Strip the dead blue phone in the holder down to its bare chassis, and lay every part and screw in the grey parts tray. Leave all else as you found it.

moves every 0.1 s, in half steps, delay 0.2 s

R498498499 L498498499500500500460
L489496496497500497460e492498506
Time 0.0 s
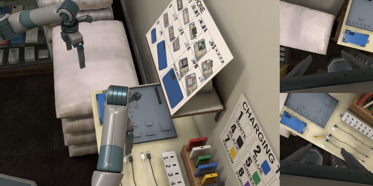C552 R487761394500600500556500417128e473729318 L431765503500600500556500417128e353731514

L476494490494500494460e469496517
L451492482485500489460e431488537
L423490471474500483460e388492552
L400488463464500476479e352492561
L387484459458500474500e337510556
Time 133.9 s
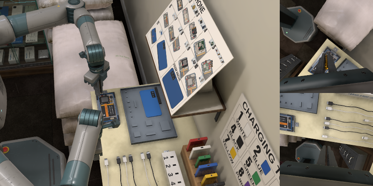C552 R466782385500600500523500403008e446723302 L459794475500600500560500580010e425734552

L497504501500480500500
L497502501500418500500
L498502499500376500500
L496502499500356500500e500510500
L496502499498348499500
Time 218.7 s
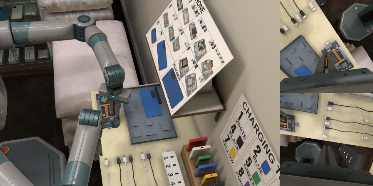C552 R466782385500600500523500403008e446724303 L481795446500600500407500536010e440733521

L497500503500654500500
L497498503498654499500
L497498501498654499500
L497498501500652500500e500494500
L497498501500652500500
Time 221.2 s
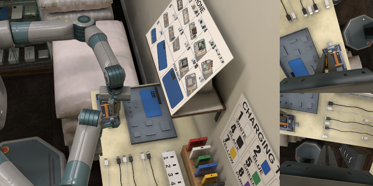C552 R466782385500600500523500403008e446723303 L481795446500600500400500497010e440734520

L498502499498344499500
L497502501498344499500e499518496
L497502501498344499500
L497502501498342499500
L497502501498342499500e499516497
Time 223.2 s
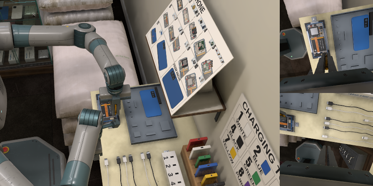C552 R466782385500600500523500403008e446723303 L481795446500600500598500519010e440743519

L498496499500590500500
L498496499500626500500e502484501
L498496499500644500500
L500496500500650500500
L500498500500652500500e502482501
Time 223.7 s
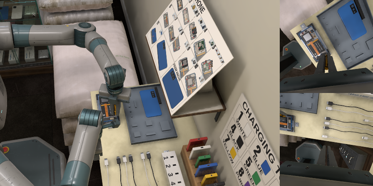C552 R466782385500600500523500403008e446723303 L481795446500600500596500473010e440742519

L497498501500654500500
L497498501500654500500
L497498501500654500500
L499498502500654500500e502482501
L497498501500654500500
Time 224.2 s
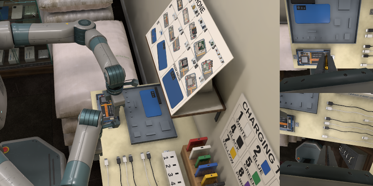C552 R466782385500600500523500403008e446723303 L481795446500600500526500403010e440738520

L497498501500654500500
L496498499500654500500
L496498499500654500500
L496498501500654500500
L496498501500654500500e499490502
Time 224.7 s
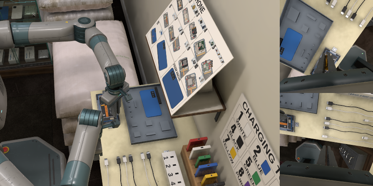C552 R466782385500600500523500403008e446723303 L481795446500600500430500429010e440735520

L497498501500654500500
L497498501500654500500
L497498501500652500500
L497498501498654499500e499492504
L497498501498654499500
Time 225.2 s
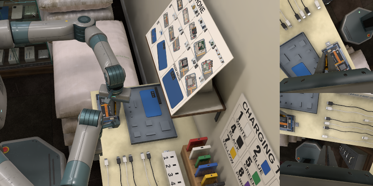C552 R466782385500600500523500403008e446723303 L481795446500600500403500525010e440734520

L497498503499654497500
L497498503501654498500
L497498503501654498500
L497498501500654500500
L497498501500654500500e503490499
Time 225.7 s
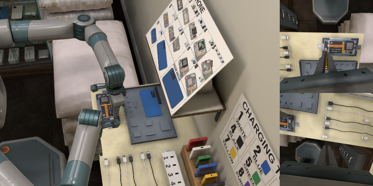C552 R466782385500600500523500403008e446723303 L481795446500600500473500596010e440732521

L499496502500654500500
L499496502500646500500
L497498501500606500500
L497502501500554500500
L497504501500480500500
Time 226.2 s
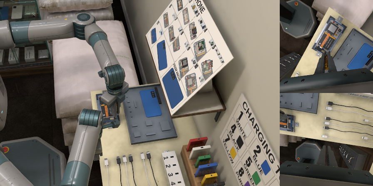C552 R466782385500600500523500403008e446724303 L481794446500600500568500573010e440730521

L497504501500418500500
L497502501500376500500e499506496
L497502501500356500500
L497502501500348500500
L497502501500346500500e502506494
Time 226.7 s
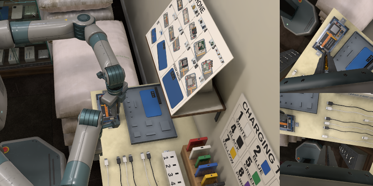C552 R466782385500600500523500403008e446724303 L481795446500600500545500589010e440731521

L496502501500346500500
L496502499500346500500
L496502499500346500500
L496502499497346501500
L496502499497346501500
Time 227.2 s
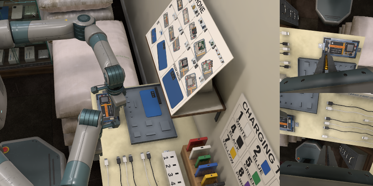C552 R466782385500600500523500403008e446723303 L481795446500600500446500584010e440732521

L497502501498346499500e501508496
L497502501500346500500
L497502501500346500500
L497502501499346502500
L497502501497346501500
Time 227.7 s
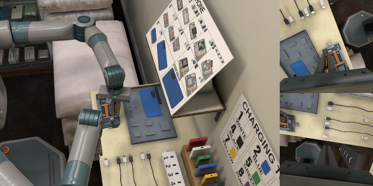C552 R466782385500600500523500403008e446723303 L481795446501600500400501495010e440734521

L498502499497346501500
L498502499498346499500e499516497
L498502499500344500500
L498502499498344499500
L497502501498346499500
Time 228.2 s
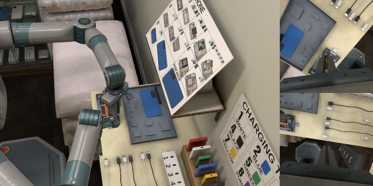C552 R466782385500600500523500403008e446723303 L481795446500600500454500411010e440736520

L496502501498346499500e499518497
L496502501498346499500
L496502501497346501500
L496502501497346501500
L496502501497346501500e499518496
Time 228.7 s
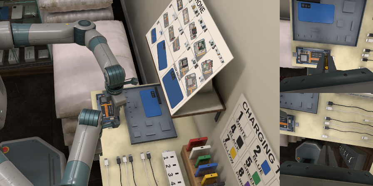C552 R466782385500600500523500403008e446723303 L481795446501600500554500416010e440739520

L496502501500346500500
L494502500500354500500
L494502498500392500500
L496502499498436499500
hold
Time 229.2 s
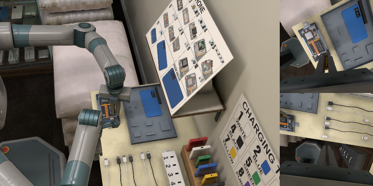C552 R466782385500600500523500403008e446723303 L481795447500600501600500501010e440742519

hold
hold
hold
L498498499
L498494499500508500500
L498494499500544500500
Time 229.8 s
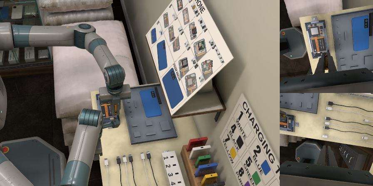C552 R466782385500600500523500403008e446723303 L481795446500600500598500521010e440744519

L498494499500586500500
L498496499500620500500
L497496501500636500500e504476501
L499496502500640500500
L499496502500642500500
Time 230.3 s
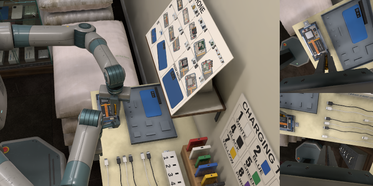C552 R466782385500600500523500403008e446723303 L481794446500600500599500486010e440742519

L500498500500644500500
L498498499500644500500
L498498499500644500500
L497498501500644500500e503482499
L497498501500644500500
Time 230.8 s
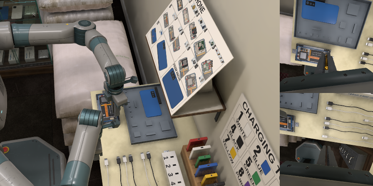C552 R466782385500600500523500403008e446723303 L481794446500600500545500410010e440739520

L497498501500644500500
L496500501500644500500
L498500499500644500500
L498498499501644498500
L496498499501644498500e500490500
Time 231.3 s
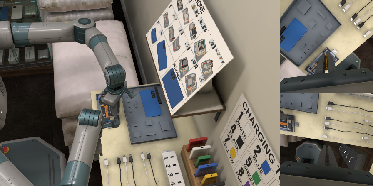C552 R466782385500600500523500403008e446723303 L481794446500600500451500413010e440736520

L496498501500644500500
L496498501500644500500
L497498501500644500500
L497498501500644500500
L497498501500644500500e499488504
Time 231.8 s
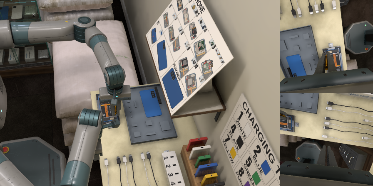C552 R466782385500600500523500403008e446723303 L481794446500600500400500492010e440734520

L497498503500644500500
L497498503500644500500
L497498503500644500500
L497498503500642500500
L497498503498642499500
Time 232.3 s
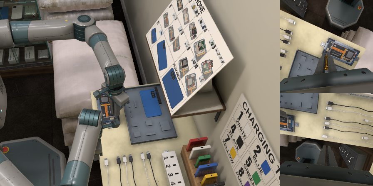C552 R466782385500600500523500403008e446723303 L481794446500600500430500572010e440732520

L497498503498644499500
L497498501500644500500e499494502
L499498502500644500500
L499498502500636500500
L497500501500600500500
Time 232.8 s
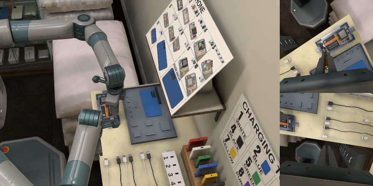C552 R466782385500600500523500403008e446723303 L481795446500600500529500596010e440732521

L497504501500552500500
L497504501500480500500
L497502501500418500500e501500498
L497502501500374500500
L497502501500354500500
